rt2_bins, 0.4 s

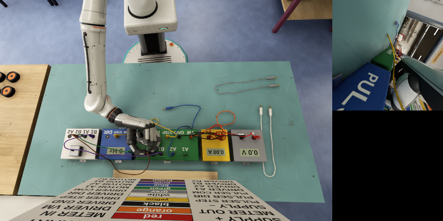R 876 2 68, 94 20 -27, -20 98 1, 0, tips 23 54 155, 27 78 157, 9 64 89, -14 61 79, -31 59 71. Base. Camera 933 100 774, -32 -2 -95, 7 100 -5

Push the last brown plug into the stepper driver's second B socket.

0 129 128 130 128 128 128 255 127 125 129 127 130 129 128 127 132 128 127 131 128 127 131 128 128 128
